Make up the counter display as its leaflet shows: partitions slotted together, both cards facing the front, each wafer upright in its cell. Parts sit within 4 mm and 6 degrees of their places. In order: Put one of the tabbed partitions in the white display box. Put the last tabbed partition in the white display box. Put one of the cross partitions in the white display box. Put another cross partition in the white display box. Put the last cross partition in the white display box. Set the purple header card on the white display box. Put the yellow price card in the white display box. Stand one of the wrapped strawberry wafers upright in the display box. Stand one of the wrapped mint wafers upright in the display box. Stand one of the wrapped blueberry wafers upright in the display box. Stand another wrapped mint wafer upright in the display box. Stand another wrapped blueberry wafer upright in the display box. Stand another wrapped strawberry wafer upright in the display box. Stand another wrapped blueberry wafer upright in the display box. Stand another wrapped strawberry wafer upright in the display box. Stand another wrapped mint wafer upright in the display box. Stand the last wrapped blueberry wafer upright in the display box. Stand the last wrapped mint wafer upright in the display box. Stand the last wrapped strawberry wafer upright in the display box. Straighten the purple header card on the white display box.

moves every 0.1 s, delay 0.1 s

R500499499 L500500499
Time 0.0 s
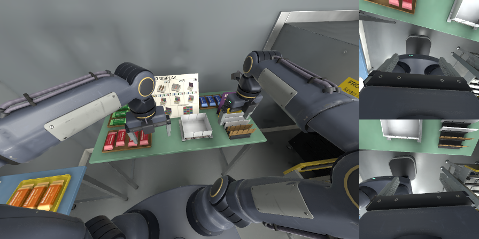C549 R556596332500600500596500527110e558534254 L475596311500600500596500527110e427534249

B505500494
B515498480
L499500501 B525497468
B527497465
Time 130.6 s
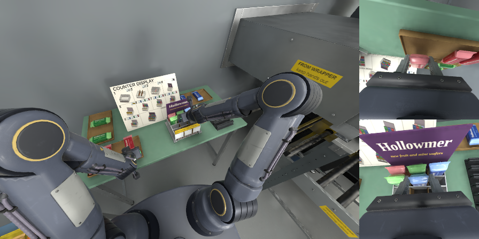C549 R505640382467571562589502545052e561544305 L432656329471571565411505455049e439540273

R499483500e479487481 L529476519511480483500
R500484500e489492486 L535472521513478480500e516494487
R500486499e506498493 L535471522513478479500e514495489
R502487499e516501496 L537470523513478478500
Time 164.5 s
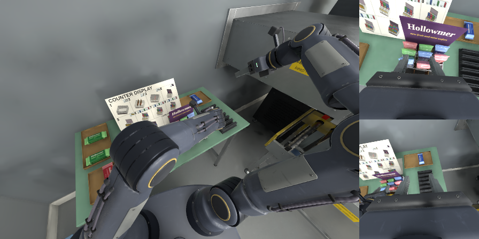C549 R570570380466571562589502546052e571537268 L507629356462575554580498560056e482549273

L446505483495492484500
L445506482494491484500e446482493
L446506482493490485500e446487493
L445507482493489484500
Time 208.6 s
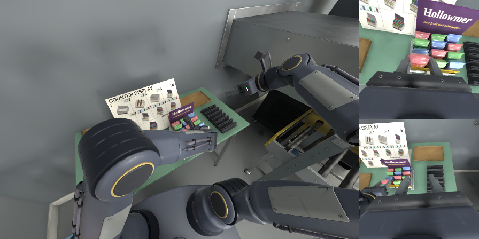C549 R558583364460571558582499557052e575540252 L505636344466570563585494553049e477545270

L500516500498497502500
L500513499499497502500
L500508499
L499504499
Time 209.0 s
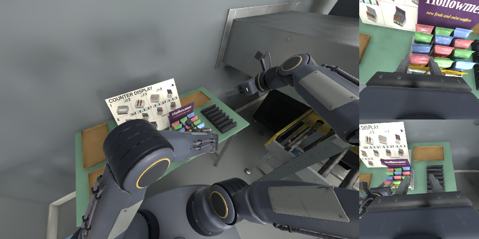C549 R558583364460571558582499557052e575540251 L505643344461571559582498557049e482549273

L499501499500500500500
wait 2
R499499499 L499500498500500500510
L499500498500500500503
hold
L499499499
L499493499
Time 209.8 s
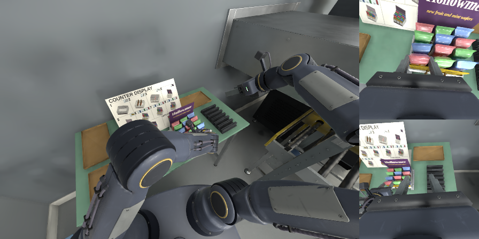C549 R558583364460571558582499557052e575540252 L505644344460570559582498557054e483550273

L500485499
L500480499
L499477499
L499477499
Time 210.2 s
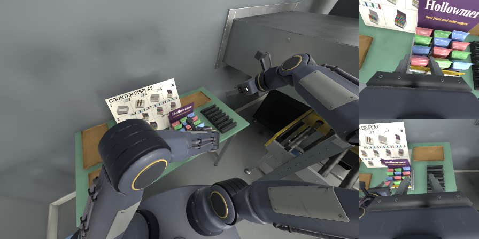C549 R558583364460571558582499557052e575540252 L505640344460570559582498557052e481547272

L499477499
L501475497499500500500
L503473494497500499500
L506468489494501497500
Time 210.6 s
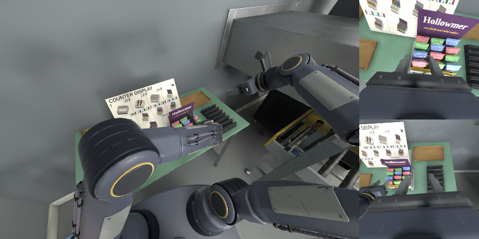C549 R558583364460571558582499557052e575540252 L505629344461571558582499557052e476544269

L509462483489502495500
L510461481488503494528
L510465483488503493500
L508473486491502494500
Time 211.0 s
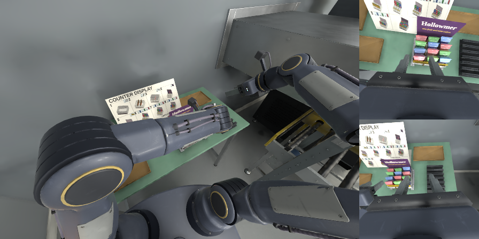C549 R558583364460571558582499557052e575540252 L509615339466579551583500555052e468540267

L506480490494501496500
L503488494497501498500
hold
hold
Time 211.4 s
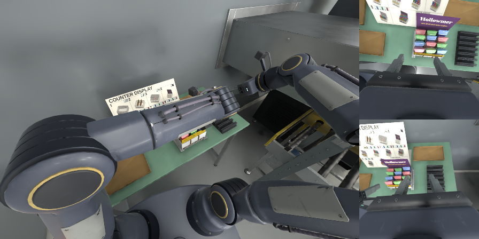C549 R558583364460571558582499557052e575539252 L512604334474587541585501553080e464538266

hold
hold
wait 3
L496505506497507502460
L491512514493515504460
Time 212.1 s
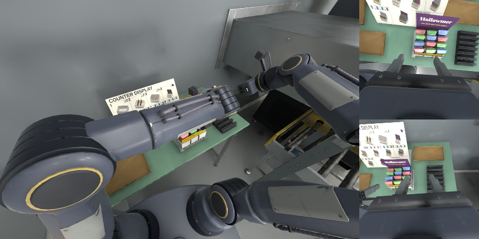C549 R558583364460571558582499557052e575539252 L512604334474587541585501552080e464538266

L486518521491523506460
L484520524490529507500
L485520524490531507460
L485521524489533507460
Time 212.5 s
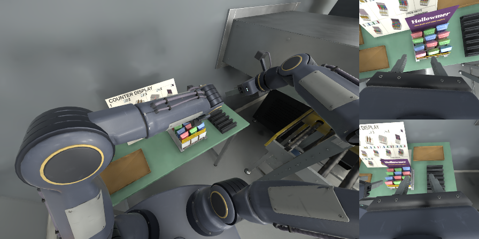C549 R558583364460571558582499557052e575540252 L508610341478590538596512527065e459541273

L485521523489534507470e482513527
L486519521490533506500
L485519521489534507500
L485518521490533507500
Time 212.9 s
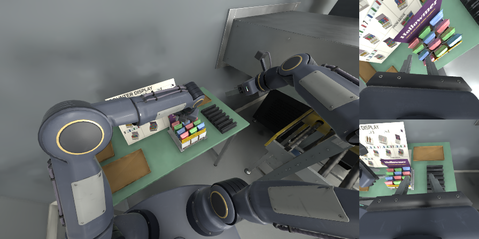C549 R558582364460571558582499557052e575539251 L501621353487594530592523469029e452546284

L485518520490531506500
L486517518491528505500
L489513514493521504500
L493509508496513502500
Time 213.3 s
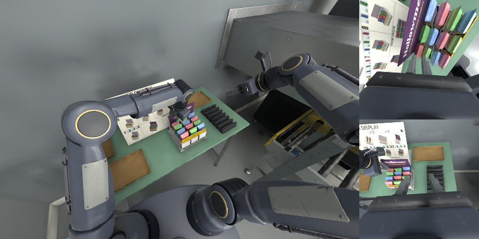C549 R558582364460571558582499557052e575540251 L495629362490597521565522427013e448554295

L497509502498506501500
L499510500
L499511499
L499511499
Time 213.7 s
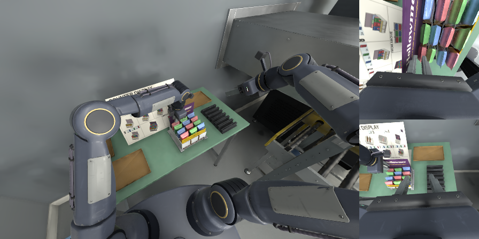C549 R558582364460571558582499557052e575540251 L494633365490598518555520419013e448557298

L499510499
L499509498500500500494
hold
hold
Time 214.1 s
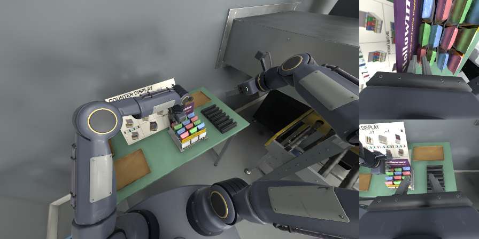C549 R558582364460571558582499557052e575540251 L494638365490598517555520419013e448558299

L499499499
hold
L499499500
L498499501
L498499501
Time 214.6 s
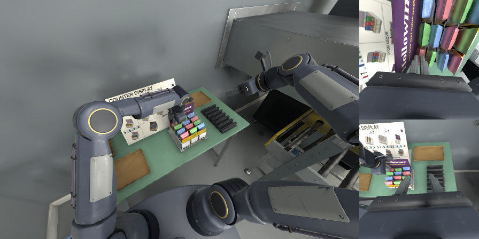C549 R558582364460571558582499557052e575540251 L493639365490598518555520419004e448559300

L498499501
L498499501
L498500501
hold
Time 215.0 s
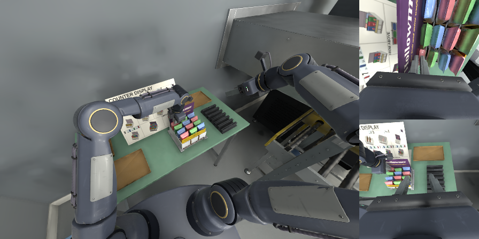C549 R558582364460571558582499557052e575540251 L493638366490598518555520419004e448559300

hold
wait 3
L500498498
hold
hold
